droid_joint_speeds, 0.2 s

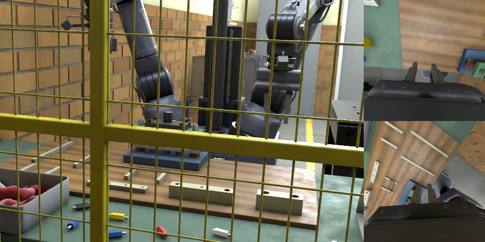R joints -22 7 -15 95 -18 81 64, 404 -248 230, 0 0 -100, -81 -58 0, 15. L joints -6 11 0 102 -21 70 14, 414 239 165, 0 0 -100, 0 -100 0, 37. Torso joints 480. Base. Camera 1566 296 376, -95 -25 -20, -26 96 4

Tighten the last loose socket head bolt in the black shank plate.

[0.05, 0.02, -0.02, 0.03, 0.00, -0.06, -0.21, 0.86, 0.00, 0.00, 0.00, 0.00, 0.00, 0.00, 0.00, 0.67, 0.000, 0.000, 0.000, 0.00]
